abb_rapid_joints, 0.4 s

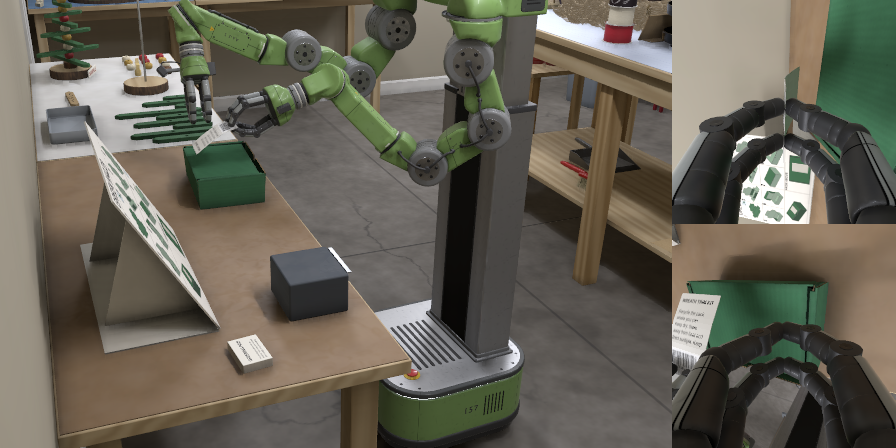R joints 5 38 69 9 90 -150 164, 634 -139 987, 4 44 -90, -9 -89 -44, 0, tips 19 -5 146, 18 4 146, -18 4 146, -18 -5 147. L joints -33 -21 62 94 -6 -80 44, 591 4 1010, 95 -8 -31, -31 3 -95, 0, tips 18 7 146, 18 -6 146, -18 -6 146, -18 7 146. Torso joints 576. Base. Camera 1068 1708 1574, -36 -83 -42, -92 40 1
T_ROB_R: MoveAbsJ [5.3,38.1,68.7,9.4,90.1,-149.8,164.3], vmax, fine, tool0;
T_ROB_R: g_MoveTo 0.0;
T_ROB_R: Set_thumb [18.7,-5.2,145.6];
T_ROB_R: Set_index [18.4,3.7,146.3];
T_ROB_R: Set_middle [-18.4,4.1,146.4];
T_ROB_R: Set_ring [-18.4,-4.9,146.7];
T_ROB_L: MoveAbsJ [-32.5,-20.6,61.6,93.5,-5.8,-79.9,43.6], vmax, fine, tool0;
T_ROB_L: g_MoveTo 0.0;
T_ROB_L: Set_thumb [18.4,6.9,146.0];
T_ROB_L: Set_index [18.4,-6.4,145.9];
T_ROB_L: Set_middle [-18.4,-6.4,146.1];
T_ROB_L: Set_ring [-18.4,6.6,146.1];
Set_torso [575.9];
Set_base [0.0,0.0,0.0];

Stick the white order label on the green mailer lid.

T_ROB_R: MoveAbsJ [1.0,35.5,68.7,12.1,86.0,-145.5,164.4], vmax, fine, tool0;
T_ROB_R: Set_thumb [18.6,23.4,125.6];
T_ROB_R: Set_index [18.4,-37.0,112.8];
T_ROB_R: Set_middle [-18.4,-37.1,112.3];
T_ROB_R: Set_ring [-18.4,37.3,112.3];
T_ROB_L: MoveAbsJ [-39.0,-19.4,59.4,89.5,-10.1,-81.1,50.3], vmax, fine, tool0;
T_ROB_L: Set_thumb [18.5,3.7,144.3];
T_ROB_L: Set_index [18.4,-2.5,144.7];
T_ROB_L: Set_middle [-18.4,-0.9,143.8];
T_ROB_L: Set_ring [-18.4,1.9,143.6];
Set_base [0.1,0.0,0.0];
